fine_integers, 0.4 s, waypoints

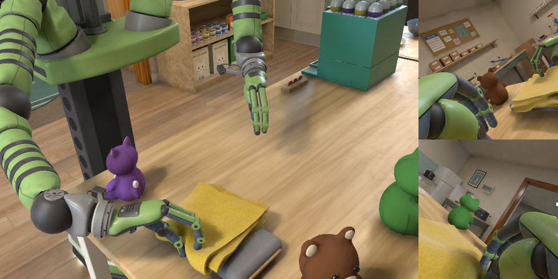R 862 -354 52, 46 44 -77, 56 54 63, 24, tips 14 21 147, 23 61 144, 6 60 144. L 750 -14 116, 43 -33 -84, -66 52 -55, 39, tips 15 -14 146, 23 -68 144, 6 -68 144. Camera 1297 -665 613, -64 56 -53, 69 72 -6
86188,-35366,5222,10656,25171,8959,2420,1443,2136,14652,2313,6075,14424,606,6036,14377,74988,-1394,11630,-12206,25091,-7446,3864,1481,-1403,14643,2324,-6770,14399,636,-6765,14391

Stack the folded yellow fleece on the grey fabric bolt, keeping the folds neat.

86184,-35370,5222,10664,25182,8944,0,1555,4338,14575,2107,4640,14008,615,5118,14136,74984,-1448,11683,-12213,25058,-7603,3909,1472,-1336,14653,2322,-6764,14403,643,-6817,14402
